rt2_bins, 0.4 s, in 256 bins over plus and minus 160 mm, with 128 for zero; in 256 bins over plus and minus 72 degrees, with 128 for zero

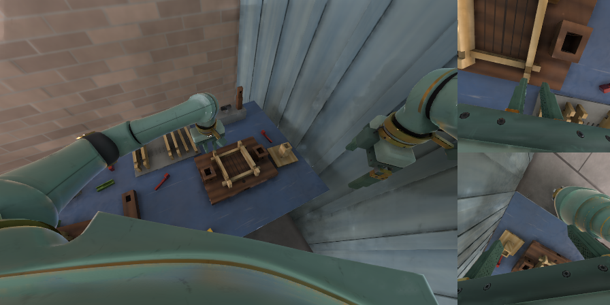R 363 -279 262, 0 1 -100, -98 17 0, 110. L 449 143 110, 0 0 -100, -57 82 0, 23. Base. Camera 118 12 615, 54 9 -84, 17 -99 0

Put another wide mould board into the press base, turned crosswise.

0 128 128 128 128 128 128 0 118 211 124 128 128 128 201 128 128 128
